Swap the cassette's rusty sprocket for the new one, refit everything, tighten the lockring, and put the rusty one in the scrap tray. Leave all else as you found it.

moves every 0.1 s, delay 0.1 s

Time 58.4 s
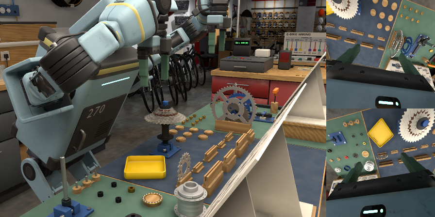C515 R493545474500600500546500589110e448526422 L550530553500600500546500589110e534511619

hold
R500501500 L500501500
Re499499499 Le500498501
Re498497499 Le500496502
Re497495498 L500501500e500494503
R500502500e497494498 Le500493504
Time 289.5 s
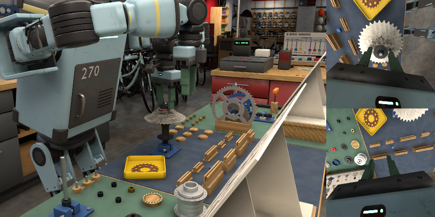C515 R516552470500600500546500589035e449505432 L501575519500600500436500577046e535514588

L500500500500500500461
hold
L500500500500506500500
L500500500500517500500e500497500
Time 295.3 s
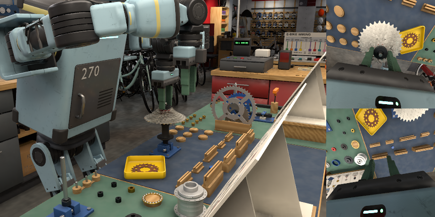C515 R516552470500600500546500589035e449505432 L501575519500600500449500414037e535519588

L500500501500505500500
hold
L500500501501502500500
L500500501501503500500
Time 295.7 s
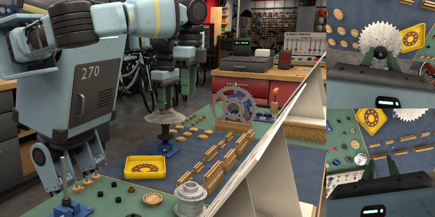C515 R516552470500600500546500589035e449505432 L501575519500600500446499416037e535519588

hold
L500500501500503500500
L500500501500504500500
L500500501500505500500
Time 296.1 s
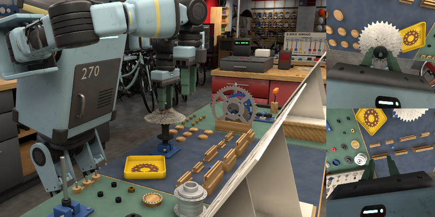C515 R516552470500600500546500589035e449505432 L501575519499600500443500418037e535519588

L500500501500505500500
L500500501500505500500
L500500501500506500500
L500500501500506500500
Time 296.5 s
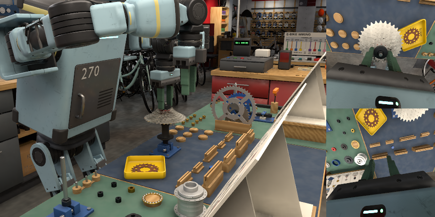C515 R516552470500600500546500589035e449505432 L500575519499600500439499421038e535519588

L500500501500505500500
hold
L500500500500503500500
L500500500500504500500
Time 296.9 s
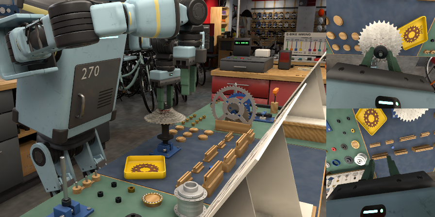C515 R516552470500600500546500589035e449505432 L500575519499600500435499424037e535519588

hold
L500500500500503499500
hold
L500500500501503500500
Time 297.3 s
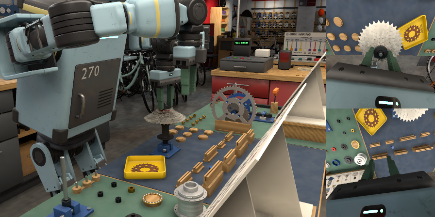C515 R516552470500600500546500589035e449505432 L500575519500600500433500426037e535519588

L500500500501504500500
hold
L500500500500503500500
L500500500500503500500
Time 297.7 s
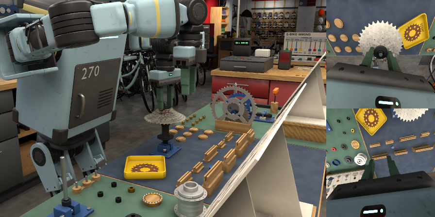C515 R516552470500600500546500589035e449505432 L500575519500600500431500427037e535519588

L500500500500504500500
L500500500500505500500
L500500500500506500500
L500500500500506500500
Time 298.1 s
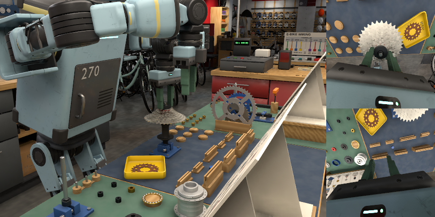C515 R516552470500600500546500589035e449505432 L500575519500600500428500431037e535519588

L500500500500505500500
L499500500500505500500
L499500500500506500500
L500500499500506500500
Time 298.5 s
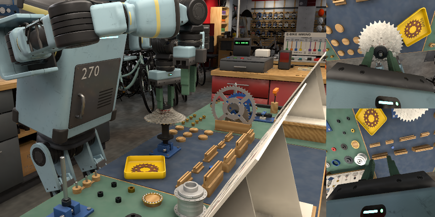C515 R516552470500600500546500589035e449505432 L500575519500600500423500436037e535519588

L500500499500505500500
L500500499500505500500e500497500
L500500499500505500500
L500500499500504500500
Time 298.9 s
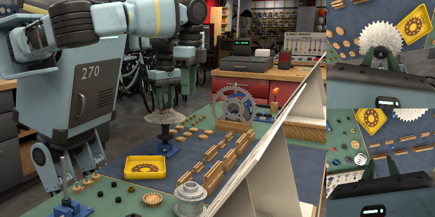C515 R516552470500600500546500589035e449505432 L500575519500600500420500441037e535519587

L500500499500503500500
L500500499500503500500
L500500499499503500500
L500500499499503500500
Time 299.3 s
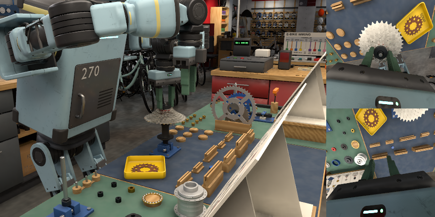C515 R516552470500600500546500589035e449505432 L501575519500600501418500443037e535519587

L499500499500503500500
hold
hold
L499500500500504500500
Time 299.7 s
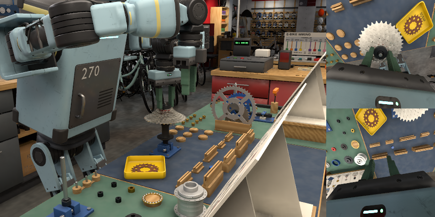C515 R517552470500600500546500589035e449505432 L501575519500600500417500444037e535519587

L499500500500506500500
L499500500500506500500
L500500500500506500500
L499500499500506500500
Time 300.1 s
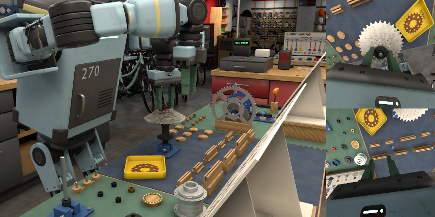C515 R516552470500600500546500589035e449505432 L500575519500600500414500449037e535519587

L499500499500506500500
L499500499500506500500
L499500499500506500500
L499500499500506500500
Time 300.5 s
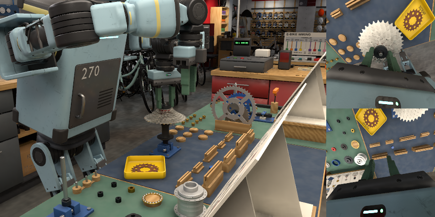C515 R517552470500600500546500589035e449505432 L500575519500600501411500455037e535519587

L499500499500506500500
L499500499499506500500
L499501499499506500500
L499501499500505500500
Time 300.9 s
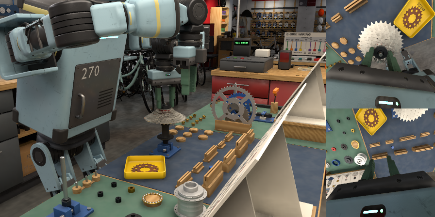C515 R516552470500600500546500589035e449505432 L501575519500600500407500462037e535519588

L499501499500506501500
L499501500500506501500
L498501500500506500500
L498500501500507500500
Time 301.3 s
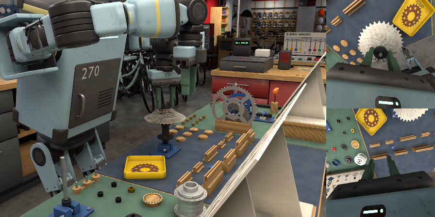C515 R516552470500600500546500589035e449505432 L501575519500600500405500468037e535519588

L499500500500507500500
L499500500500506500500
L499500500500506500500
L499500500500506500500
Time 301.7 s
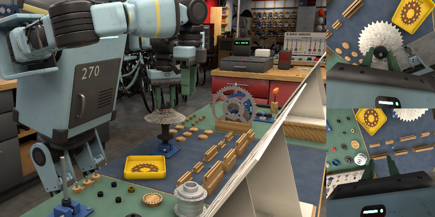C515 R516552470500600500546500589035e449505432 L501575519500600500403500474037e535519588

L499500500500506500500
L499500500500507500500
L499500500501506500500
L499500499501506500500
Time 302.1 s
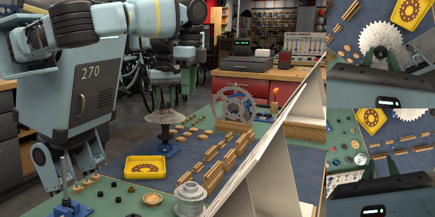C515 R516552470500600500546500589035e449505432 L501575519500600500402500482038e535519588

L499500499500506500500
L499500499499506501500
L499500500500506501500
L499500500500506500500
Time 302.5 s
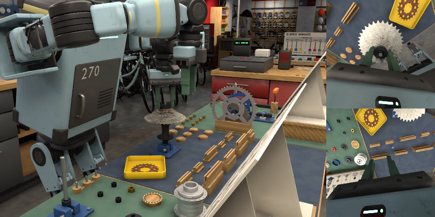C515 R516552470500600500546500589035e449505432 L501575519500600500401500490038e535520588

L499500500500505500500
L499500500500504500500
hold
hold
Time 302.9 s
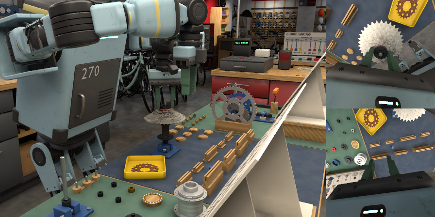C515 R516552470500600500546500589035e449505432 L501575519500600500400500493037e535519588

L499500499500503500500
L499500499500505500500
L499500499500506500500e500497500
L499500500500506501500
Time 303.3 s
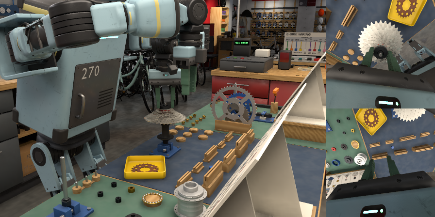C515 R517552470500600500546500589035e449505432 L501575519500600500400500498037e535519587

L499500500500506500500
L499500500500506500500
L499500500500505500500
L499500499500505500500
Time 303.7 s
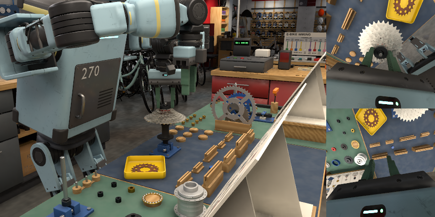C515 R517552470500600500546500589035e449505432 L501575519500600500400500504037e535519587

hold
hold
L499500500
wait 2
L499500500500501500515
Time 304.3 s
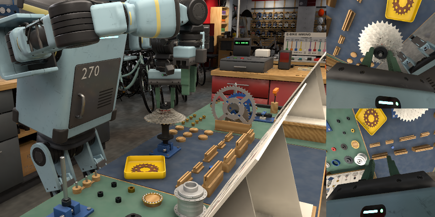C515 R517552470500600500546500589035e449505432 L501575519500600501400500507037e535519587

L499500500500501500513
hold
hold
L501499500500499500500
L501497500
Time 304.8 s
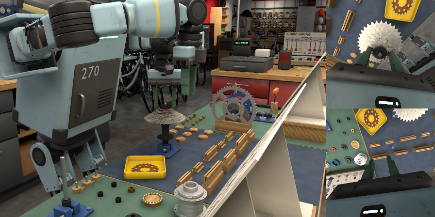C515 R516552470500600500546500589035e449505432 L500575519500600501400500508050e535519587

L500494500500498500500
L500492500500496500500
L500488500500494500500
L500485500500493500500
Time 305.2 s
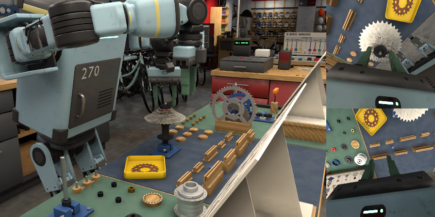C515 R516552470500600500546500589035e449505432 L500573519500600501400500505050e535518587

L501481500500492500500
L502478501500491501500
L504477503500489500500
L506476506500488500500e500483509
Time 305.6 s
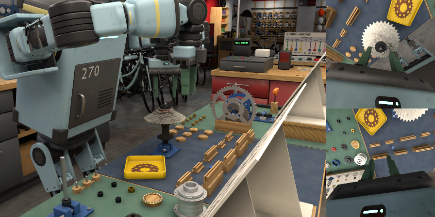C515 R516552470500600500546500589035e449505432 L501564519500600500400500492050e535514588

L510477510500487500500
L514478513500486500500
L518480517500486500500
L522480520500485500500
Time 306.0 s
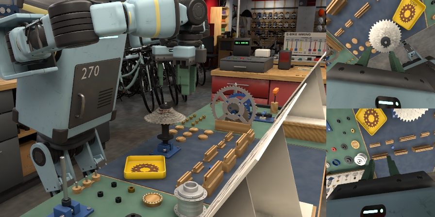C515 R516552470500600500546500589035e449505432 L505554523500600500404500472050e535507594

L525482522500484500500
L525485523501484500500
L524486522501485500500
L524487520500485500500e498493525
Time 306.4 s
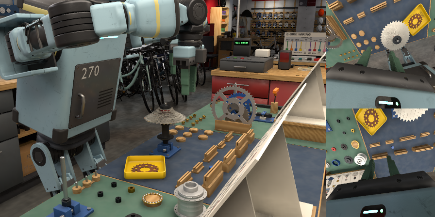C515 R516552470500600500546500589035e449505432 L516546532500600500413500450050e536505606

L524488519500485500500
L524488519500485500500
L523489519500486500500
L522492518500487500500
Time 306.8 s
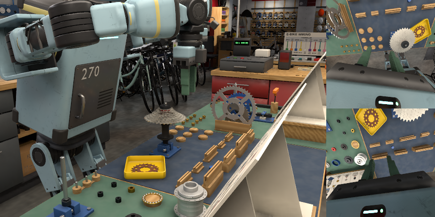C515 R516552470500600500546500589035e449505432 L526541541499600500427499431050e535502616

L521494517501488500500
L520495517501489499500
L518497515500490499500e496498514
L516498512500491500500
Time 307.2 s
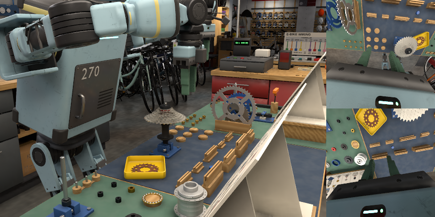C515 R516552470500600500546500589035e449505432 L537537550500600500443500418050e533502625

L513499510500493500500
L511500508500494500500
L508499506500495500500
L505499504
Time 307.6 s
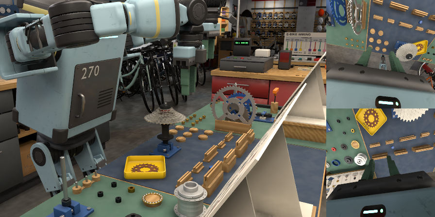C515 R516552470500600500546500589035e449505432 L542537554500600500452500412050e532503628

L503500502500499500500
hold
hold
hold
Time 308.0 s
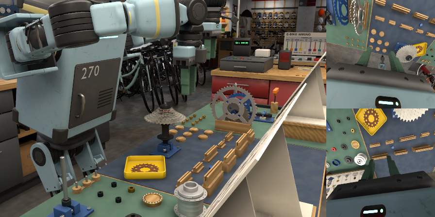C515 R516552470500600500546500589035e449505432 L543537555499600500454500411050e532503628

R501501500 L500500500
R502502501
R504505502
R507507502
R509508502
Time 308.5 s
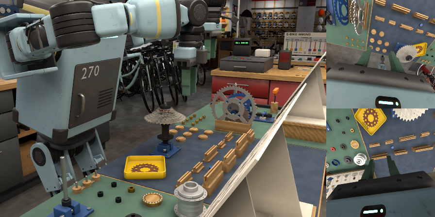C515 R517553471500600500546500589035e450505433 L543537555500600500454500411050e532503628

R510510503
R511513505
R511515506
R512518507
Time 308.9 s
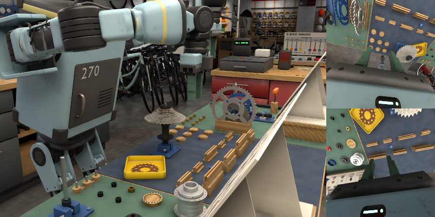C515 R522558472500600500546500589035e454508436 L543537555500600500454500411050e532503628

R513521507
R514523507
R514524507
R513526507
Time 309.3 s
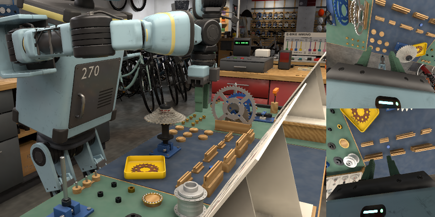C515 R528568475500600500546500589035e460514441 L543537555500600500454500411050e532503628

R512526508
R511528508
R510529508
R509530508
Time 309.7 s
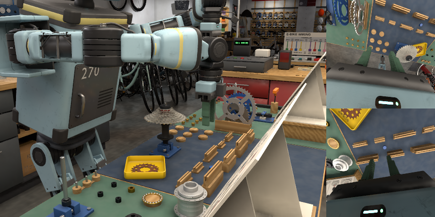C515 R533578478500600500546500589035e463519445 L543537555500600500454500411050e532503628

R507529506
R505528503
R504527502
R502526501
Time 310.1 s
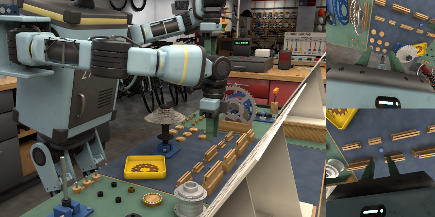C515 R536593481500600500546500589035e467528451 L543537555500600500454500411050e532503628

R502524500
R502522500
R501521501
R500518500
